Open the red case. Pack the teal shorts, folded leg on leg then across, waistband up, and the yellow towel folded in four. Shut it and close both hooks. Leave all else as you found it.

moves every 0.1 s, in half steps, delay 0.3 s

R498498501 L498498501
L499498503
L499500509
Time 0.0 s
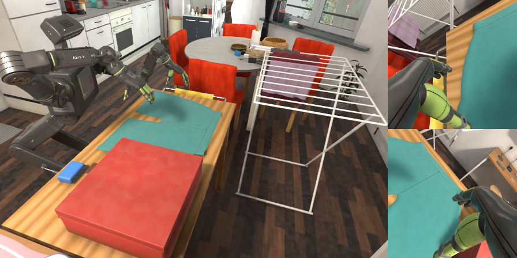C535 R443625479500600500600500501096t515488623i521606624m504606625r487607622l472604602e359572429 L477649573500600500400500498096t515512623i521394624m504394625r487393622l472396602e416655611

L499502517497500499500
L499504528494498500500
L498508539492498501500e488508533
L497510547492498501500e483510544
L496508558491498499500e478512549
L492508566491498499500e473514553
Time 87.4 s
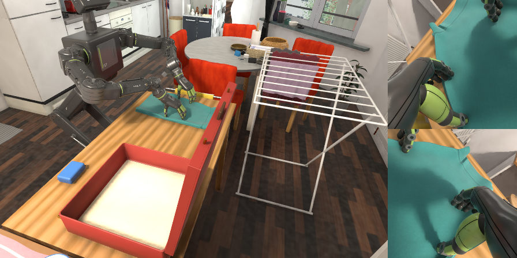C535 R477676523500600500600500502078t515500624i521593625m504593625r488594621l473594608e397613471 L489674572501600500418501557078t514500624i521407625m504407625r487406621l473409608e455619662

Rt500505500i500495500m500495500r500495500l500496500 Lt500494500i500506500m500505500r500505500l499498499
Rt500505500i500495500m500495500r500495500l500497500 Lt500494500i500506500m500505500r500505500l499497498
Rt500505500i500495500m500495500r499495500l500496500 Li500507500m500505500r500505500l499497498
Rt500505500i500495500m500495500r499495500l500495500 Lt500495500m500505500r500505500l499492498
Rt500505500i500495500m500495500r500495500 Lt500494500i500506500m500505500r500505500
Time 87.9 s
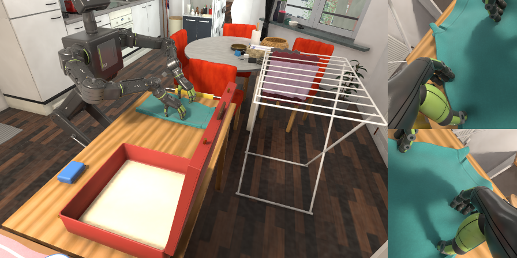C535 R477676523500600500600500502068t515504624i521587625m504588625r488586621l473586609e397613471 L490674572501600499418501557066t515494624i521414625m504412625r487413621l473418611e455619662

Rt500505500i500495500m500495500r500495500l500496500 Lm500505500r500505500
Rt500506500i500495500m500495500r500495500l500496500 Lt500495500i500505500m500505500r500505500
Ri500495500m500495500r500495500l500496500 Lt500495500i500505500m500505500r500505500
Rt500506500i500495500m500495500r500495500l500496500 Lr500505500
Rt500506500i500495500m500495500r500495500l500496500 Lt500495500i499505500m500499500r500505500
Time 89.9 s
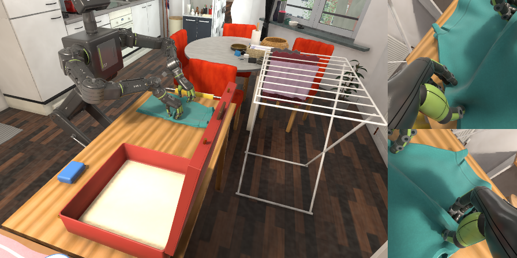C535 R477676523500600500600500502019t515526625i522559626m504561625r487554622l472556610e397612471 L490674572500600499418501557045t515485624i521431626m505418625r488445622l472410609e455619662

Rt500503500m500494500 Lt501489498i500507498r500497500
Rt500503499m500493499 Lt500492499i500506499m500503500r500501500
Rm500493499 Lt500494499i500505500m500504500r500503500
Rt500508498i500496499m500497498l500501500
Rt500513497i500494498m500497498 Lt500495499i499504499m499504500r500502500
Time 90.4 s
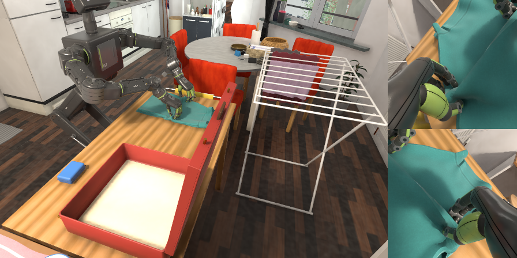C535 R477676523500600500600500502011t515530626i521557626m504555627r487548622l472549610e398612471 L489674572500600499418501557030t516474623i521437624m505421625r488432622l472410609e455619662

Rt501517496i500492498m500497498 Li499504499m499504500r500502500
Ri499493497m500497498 Lt500496499r500502500
Rm500496498l501499500 Lt500496500i500504500m500503500r500502500
Rt500513496i499492497 Lm500503500
Lt500496500i500504499m500503500r500502500
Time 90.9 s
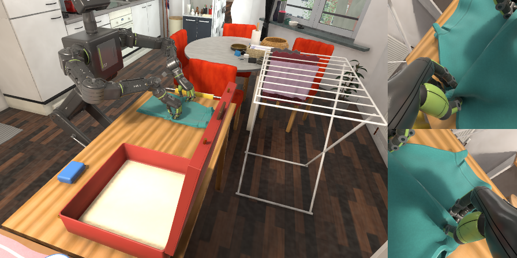C535 R477676523500600500600500502004t516535625i521555626m504552626r487547622l472550610e398612471 L489674572500600499418501557022t516470623i521441624m504425625r488435622l472410609e455619662

Lt500495499i500505499m500504500r500503500
hold
Lt500495499i500505499m500504500
Lt500495499r500501500
Li500505498m500504499r500502500
Lt500495499m500504499
hold
Li499504499
hold
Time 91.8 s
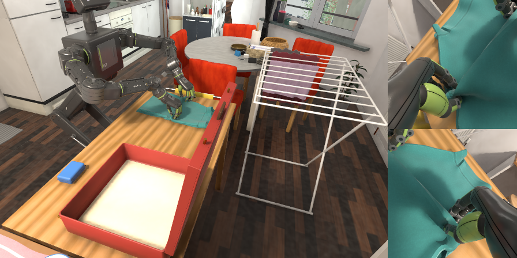C535 R477676523500600500600500502003t516535625i521555626m503552625r487547622l473549610e398612471 L489674572500600499418501557016t516468623i521445624m504429625r488441622l472410609e455619662

hold
Rt501516495i500490497m501495498 Lt500491497i500506498m500504499
Rt503528488i499484493m501492496 Lt501479492i499512495m500508498r500501500l501501500
Rt505538480i498478490m501489494 Lt503468485i499518492m500511497l501502501
Rt505539479i498478489m501488494 Li499519491
Lt503472486m500510497r500501500l500502501
R497504499i497477489 Lt504474487i496521491r500502500
Rm502488494 Lt506473487i500522491m500508498l500501500
Rt504539479 L500504506t506473486i499523490r500502500l500499500
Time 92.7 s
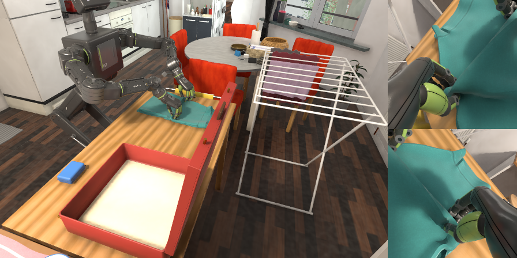C535 R477676523500600500600500502001t516537624i522555626m503551625r487547622l473549610e397612471 L489674572500600499418501557006t515460621i523444625m504434624r488442622l473411609e455619662

Lt505473486i496524490m500508498r500502500
Ri498476489 Li496525489r500502500
Lt506473486m501509497r500502500
Lt507472485i498526488r500502500
R497500499i499475488 L500500506
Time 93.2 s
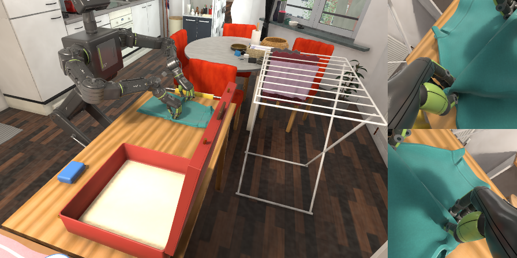C535 R477676523500600500600500502000t516537624i521555626m501550625r487547622l473549610e397612471 L489674572500600499418501557003t514458621i523444626m504436624r488444622l473414610e455619662

R497494499m504488494 L500494506m500508497
R499484496e502484499 L499484504
R497472497 L499474504t506472485m500509497
R497464499m500487493 L499466503r500501500
R497462499 L499460503t506471485i497527488e504474501
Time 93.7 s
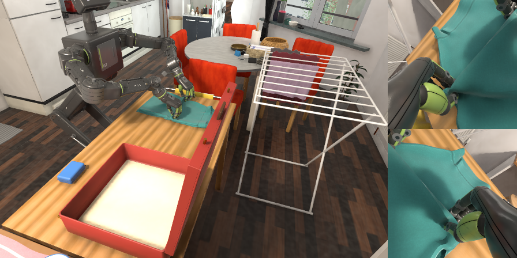C535 R477675524500600500600500502000t517538624i520556626m504551626r487547622l473549610e398612471 L489673572500600500418500557002t513458621i522444627m505438624r488447622l472413610e455618662

R497460499 L501458502
R497462499 L501460502m499509496r499501500
R497476499t502538479 L499474503t507470484i497528487m499510496r499502500
Lm500510496
R498496501
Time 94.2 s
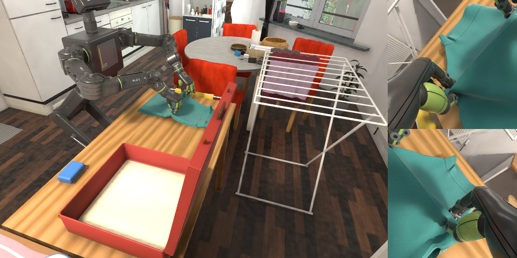C535 R477666523500600501600500502000t519538624i521555626m508551626r487547622l473549610e397607470 L489664572500600500418500557002t513458622i521444627m505438625r488448622l472413610e456613662

hold
Lt506469483
hold
R498496501 L499496503
R497486499 L499486503
R497474499 L499474503
R497460499 L498458501
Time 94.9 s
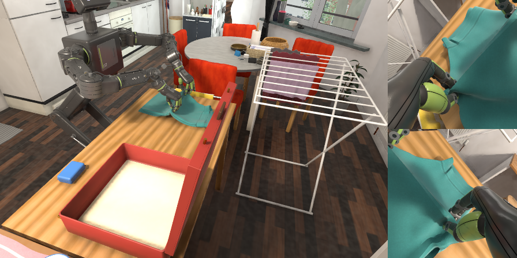C535 R477664523500600500600500502000t519538624i521555626m508551626r487547622l473549610e397606470 L489662572500600500418500557001t514458622i523445627m504439625r487450622l472413610e456612663

R497450499498500501500 L498448501
R497442499 L498440501
R496440501e497468499 L499440503
R498444501e501468502 L501442502
R497450499 L500448500
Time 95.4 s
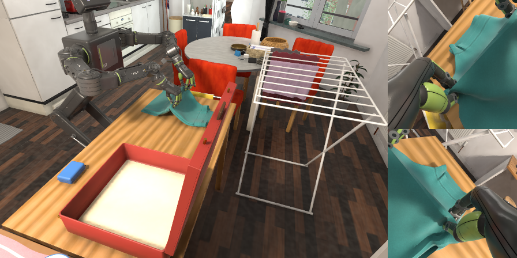C535 R477655523500600500600500502000t519538624i521555626m508551626r487547622l473549610e397603470 L489653572500600500418500557001t514458622i523445627m504439625r487450622l472413610e456609663

R497462499 L498460501
R497472499 L498470501
R497482499 L498482501
hold
hold
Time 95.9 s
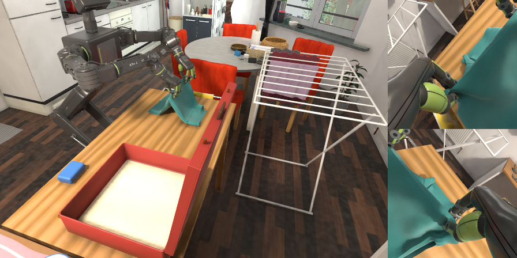C535 R477643523500600500600500502000t519538624i521555626m508551626r487547622l473549610e397596470 L489641572500600500418500557001t514458622i523445627m504439625r487450622l472413610e457603662

hold
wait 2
R497484499499500498500 L499482503499500498500
R497468499499500496500 L499464503497500497500
R496448499500500494500 L498446501496500495500
R496434499500500494500 L496434501496500495500
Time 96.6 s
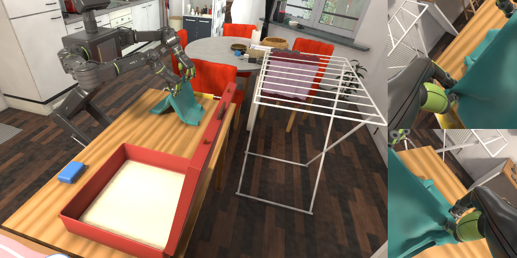C535 R477641523500600500600500502000t519538624i521555626m508551626r487547622l473549610e397595470 L489640572500600500418500557001t514458622i523445627m504439625r487450622l472413610e457602662

R496426499500500494500 L496426501496500495500e497462499
R496426499500500494500e495466504 L499426503496500493500
R496428499500500494500e493462504 L499426503496500493500
R497426499499500492500e496468506 L499426503496500493500
R501428497499500492500 L503426501496500493500
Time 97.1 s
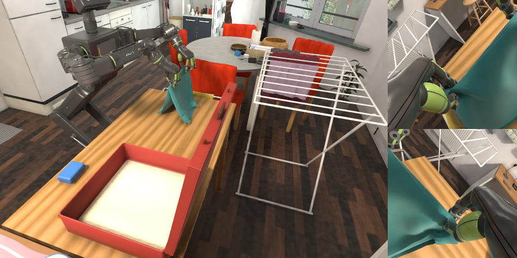C535 R477628523505600500600495502000t519538624i521555626m508551626r487547622l473549610e395590470 L489626572504600497418505557001t514458622i523445627m504439625r487450622l472413610e456596662

R503428497499500492500 L506426498496500493500
R506428498499500492500 L506428498496500493500
R504426499499500492500 L506428500496500493500
R504428499499500490500 L504426501494500494500
R504430499499500490500 L504428501493500492500
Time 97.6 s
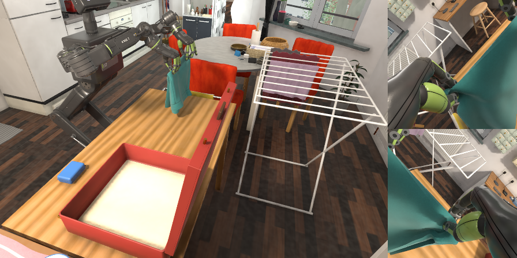C535 R478607523513599500599487502000t519539624i521556626m508551626r487547622l473549610e394582471 L490606572511599493419513557001t514458622i523445627m504439625r487450622l472413610e455588662

R503442497500500494500e499476509 L504442499496500493500
R501458497501500496500 L502458499498500494500
R499478498 L500478500
R498492501 L499490503
R498496501 Lm500510496
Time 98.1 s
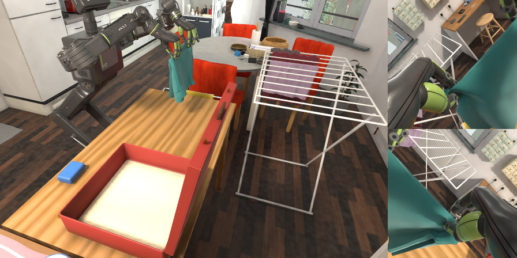C535 R480590522520598500598480502000t519539624i521556626m508552626r487547622l473549610e394576473 L492589572516598488420520556001t514458622i523445627m504439625r487450622l472413610e454581659

hold
hold
hold
hold
hold
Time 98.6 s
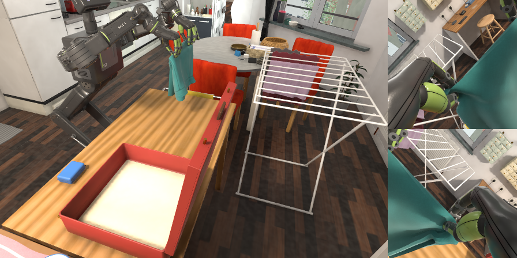C535 R480589522520598500598480502000t519539624i521556626m508552626r487547622l473549610e394575474 L493588572517598488420521556001t513458622i523445627m504439625r487450622l472413610e454580659

hold
hold
hold
hold
hold
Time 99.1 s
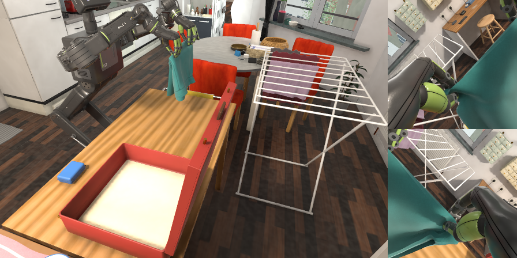C535 R480589522520598500598480502000t519539624i521556626m508552626r487547622l473549610e394575474 L493588572517598488420521556001t513458622i523445627m504439625r487450622l472413610e454580659

hold
hold
hold
hold
hold
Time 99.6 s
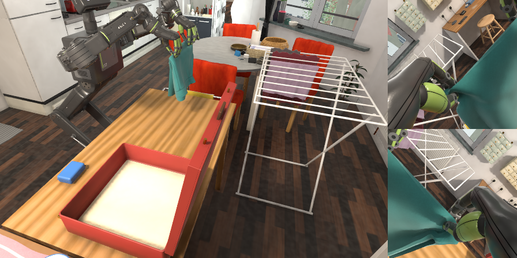C535 R480589522520598500598480502000t519539624i521556626m508552626r487547622l473549610e394575474 L493588572517598488420521556001t513458622i523445627m504439625r487450622l472413610e454580659

hold
hold
hold
hold
hold
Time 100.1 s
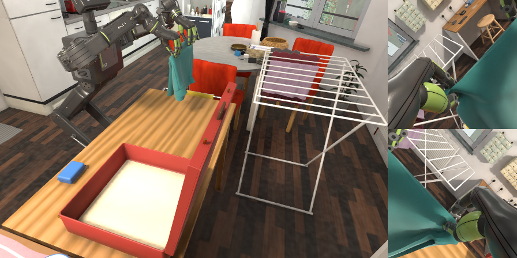C535 R480589522520598500598480502000t519539624i521556626m508552626r487547622l473549610e394575474 L493588572517598488420521556001t513458622i523445627m504439625r487450622l472413610e454580659

hold
hold
hold
hold
hold
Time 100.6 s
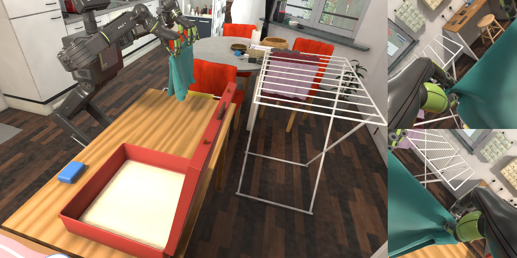C535 R480589522520598500598480502000t519539624i521556626m508552626r487547622l473549610e394575474 L493588572517598488420521556001t513458622i523445627m504439625r487450622l472413610e454580659

hold
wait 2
B500496500
B500490500
B500483500
L496496493500500500500 B501477500
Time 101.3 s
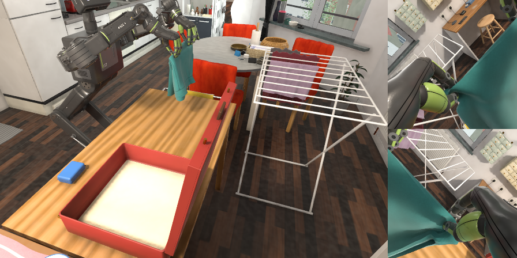C535 R480589522520598500598480502000t519539624i521556626m508552626r487547622l473549610e394575474 L493588572517598488420521556001t513458622i523445627m504439625r487450622l472413610e454580659

B501471500
B501466501
B501460501
B501455501
B501451501
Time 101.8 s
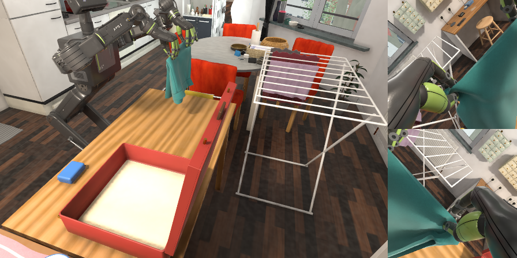C535 R478589513520598500598480502000t519539624i521556626m508552626r487547622l473549610e391575464 L490588562517598488420521556001t513458622i523445627m504439625r487450622l472413610e452580649

B501446501
B501442500
B501439500
B501436501
B502434501
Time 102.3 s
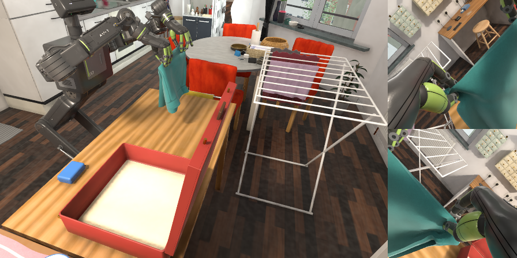C535 R472589493520598500598480503000t519539624i521556626m508552626r487547622l473549610e385575440 L484588542517598488420521556001t513458622i523445627m504439625r487450622l472413610e445580626

B502432501
B502431501
B501431501
B501431501
B501431501
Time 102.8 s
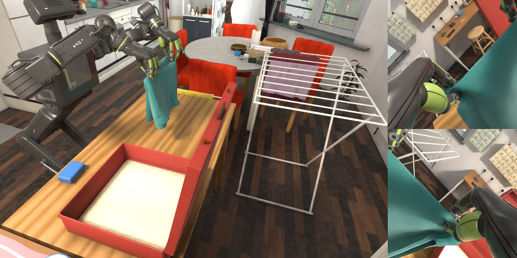C535 R462589456520598500598480503000t519539624i521556626m508552626r487547622l473549610e376575407 L474588506517598488420521556001t513458622i523445627m504439625r487450622l472413610e435580593

B502432501
B502434501
B501436501
B501439501
B501442501
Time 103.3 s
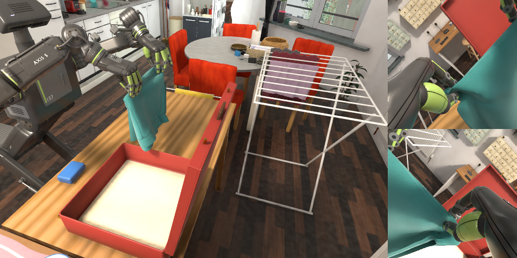C535 R452589421520598501598480503000t519539624i521556626m508552626r487547622l473549610e366575372 L464588470517598488419521555001t513458622i523445627m504439625r487450622l472413610e425580557

B501446501
B501451500
B501455500
B501461501
B501466501
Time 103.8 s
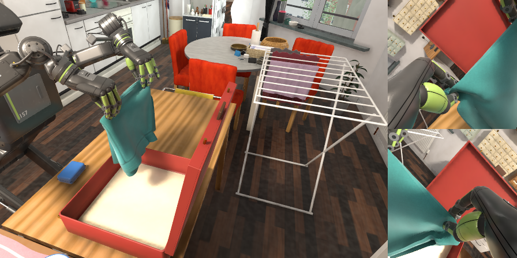C535 R445589392520598501598480503000t519539624i521556626m508552626r487547622l473549610e358575340 L456588442517598488419521555001t513458622i523445627m504439625r487450622l472413610e416580526

L498498507 B501471500
B501477500
B500483500
B500490500
hold
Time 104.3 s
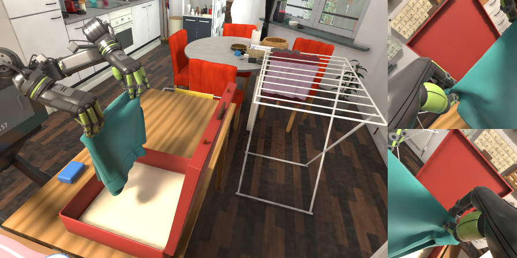C535 R439589370520598501598480504000t519539624i521556626m508552626r487547622l473549610e353575321 L450588420517598488419521555001t513458622i523445627m504439625r487450622l472413610e411580507

hold
hold
hold
hold
hold
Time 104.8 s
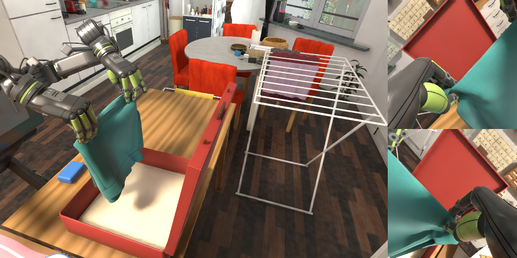C535 R438589366520598501598480504000t519539624i521556626m508552626r487547622l473549610e352575316 L449588415517598488419521555001t513458622i523445627m504439625r487450622l472413610e410581502

R498498501
hold
L499498503
hold
hold
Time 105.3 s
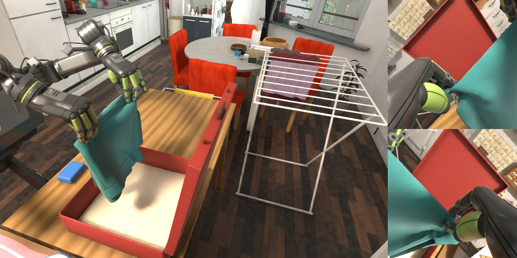C535 R438589366520598501598480504000t519539624i521556626m508552626r487547622l473549610e352575316 L449588415517598488419521555001t513458622i523445627m504439625r487450622l472413610e410580502

hold
hold
hold
hold
hold
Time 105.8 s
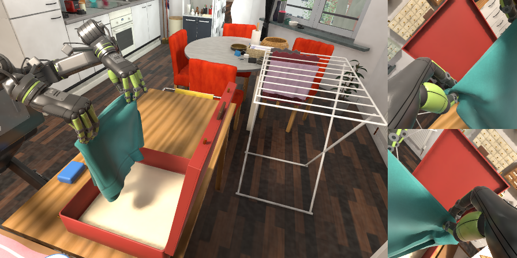C535 R438589366520598501598480504000t519539624i521556626m508552626r487547622l473549610e352575316 L449588416517598488419521555001t513458622i523445627m504439625r487450622l472413610e410581502

hold
hold
hold
hold
hold
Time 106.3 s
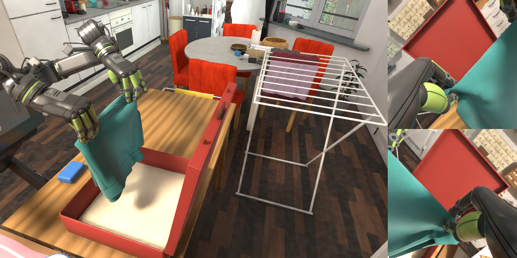C535 R438589366520598501598480504000t519539624i521556626m508552626r487547622l473549610e352575316 L449588416517598488419521555001t513458622i523445627m504439625r487450622l472413610e410581502

hold
hold
hold
hold
hold
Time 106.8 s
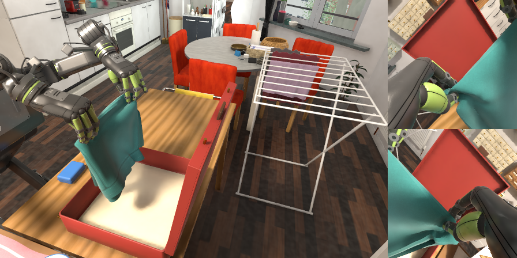C535 R438589366520598501598480504000t519539624i521556626m508552626r487547622l473549610e352575316 L449588416517598488419521555001t513458622i523445627m504439625r487450622l472413610e410581502

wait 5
R508496493499500498500 L509498495499500498500
R521496487501500496500 L523498488499500496500
R537498479500500494500 L540498481497500497500
R550498473500500494500 L550496473496500495500
R554498472501502491500 L556498471496500493500
R554498472501502491500 L556498471496500493500
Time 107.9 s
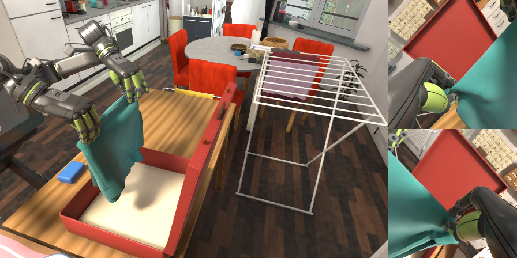C535 R440589365522598501598478504000t519539624i521556626m508552626r487547622l473549610e353575316 L452588414518598488419522555001t513458622i523445627m504439625r487450622l472413610e410581501

R551498470499500492500 L554496472496500493500
R552498472499500492500 L554496474495500491500
R553504476501500489500e520508515 L555504476495500491500
R554510480500500487500 L556510479492500490500
R553514483500502487500 L555514482492500490500e505514475
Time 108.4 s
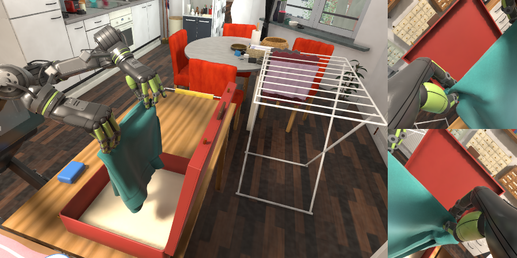C535 R455589357528596501596472503000t519539624i521556626m508552626r487547622l473549610e358578319 L467588406523596485420527554001t513458622i523445627m504439625r487450622l472413610e413582491

R553520487500500487500 L554520486492500490500e505516477
R543528490501500489500 L547530489494500489500e505524484
R533540491501500491500 L537540492495500491500e507530489
R525550494501500491500 L527550493496500493500e507534496
R521554493 L521554493496500495500
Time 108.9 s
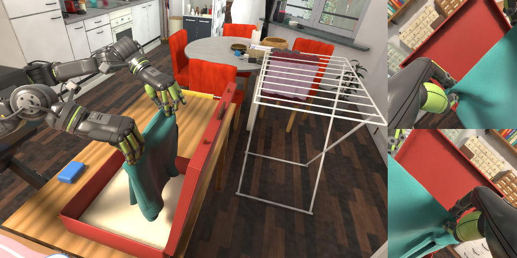C535 R469592352536593501593464503000t519539624i521556627m508552626r487547622l473549610e363582323 L481591401529594480423535553001t513458622i523445627m504439625r487450622l472413610e414586484

R523556493501502496500 L523556494497500497500
R525552494 L525554494
R522540497 L522544495
R516526497 L516530497499500498500
R506512500 L506512500
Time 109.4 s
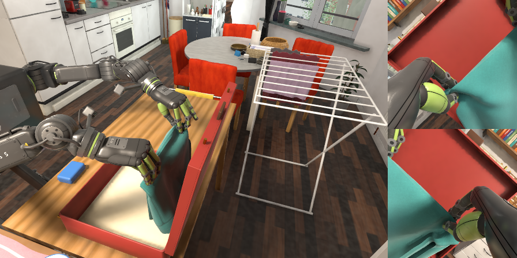C535 R479607349542591501591458502000t519539624i521556627m508552626r487547622l473549610e366590324 L492605398534591477425542551001t513458622i523445627m504439625r487450622l472413610e416594483

hold
R496496501
hold
hold
hold
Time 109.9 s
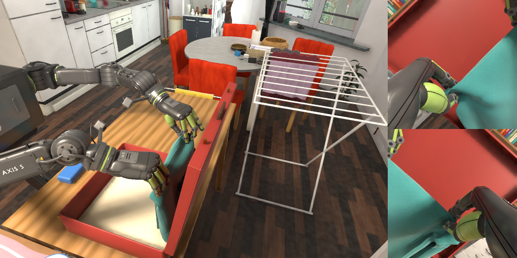C535 R483614348542591501591458502000t519539624i521556627m508552626r487547622l473549610e368594326 L496613397535591476425542551001t513458622i523445627m504439625r487450622l472413610e416598480

hold
hold
hold
hold
hold
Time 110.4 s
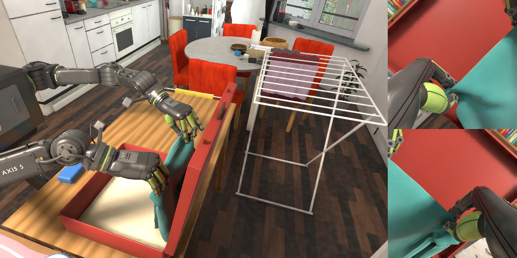C535 R483614348542591501591458502000t519539624i521556627m508552626r487547622l473549610e368594326 L496613397535591476425542551001t513458622i523445627m504439625r487450622l472413610e416598480

hold
hold
hold
hold
hold
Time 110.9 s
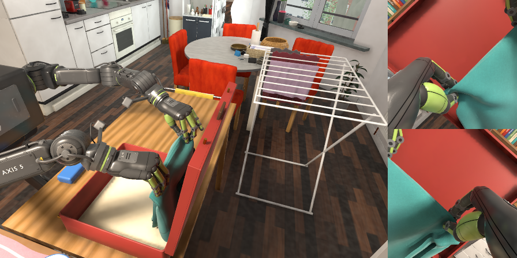C535 R483614348542591501591458502000t519539624i521556627m508552626r487547622l473549610e368594326 L496613397535591476425542551001t513458622i523445627m504439625r487450622l472413610e416598480

hold
hold
hold
hold
hold
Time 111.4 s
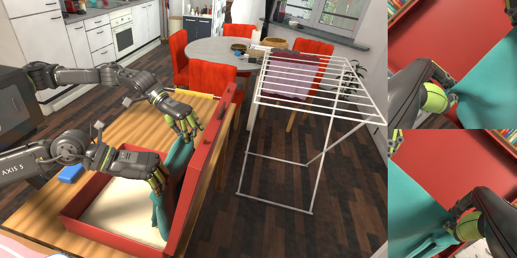C535 R483614348542591501591458502000t519539624i521556627m508552626r487547622l473549610e368594326 L496613397535591476425542551001t513458622i523445627m504439625r487450622l472413610e416598480

hold
hold
hold
hold
hold
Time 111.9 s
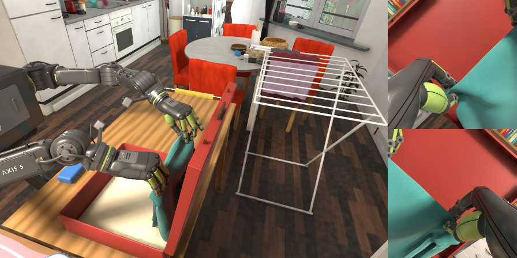C535 R483614348542591501591458502000t519539624i521556627m508552626r487547622l473549610e368594326 L496613397535591476425542551001t513458622i523445627m504439625r487450622l472413610e416598480

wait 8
R496498501 L498498501
R498506501 L498506501
R498516501 L496518501
R487526504501500502500 L487526504501500502500
R473528509499500503500 L475528508501500504500
R461524511499500504500 L462524512503500503500
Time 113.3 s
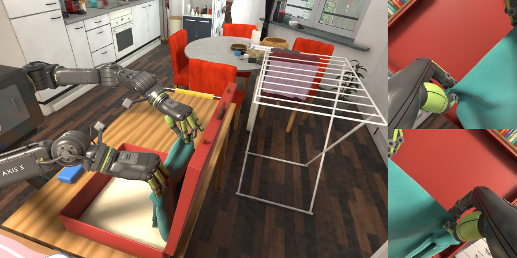C535 R483616348542591501591458502000t519539624i521556627m508552626r487547622l473549610e368595326 L496614397535591476425542551001t513458622i523445627m504439625r487450622l472413610e416598480

R456520512500500506500 L456520512504500505500e499502528
R456518512500500506500e480500479 L454516513504500507500
R456518512500500506500 L456518512504500507500
R458518512501500508500 L458520512504500505500
R458522512499500509500 L458522514504500507500
